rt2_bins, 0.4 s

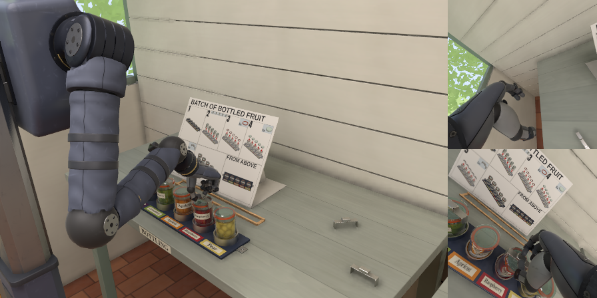R 341 -156 104, 1 2 -100, 100 7 1, 3, tips 18 33 106, 18 58 108, 6 45 62, -10 42 56, -22 42 51. L 367 471 321, 0 0 -100, -91 -42 0, 69, tips 16 -5 125, 23 -88 125, 7 -89 126, -10 -40 66, -21 -39 60. Base. Camera -304 -963 700, 62 68 -40, 72 -69 -6

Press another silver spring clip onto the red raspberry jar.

0 129 128 121 128 128 128 255 127 129 128 128 128 128 128 128 128 128 129 128 128 128 128 128 128 128 128 128 128 72 128 128 128 128 128 128 128 128 128 128 128 128 128 128 128 128 128 128
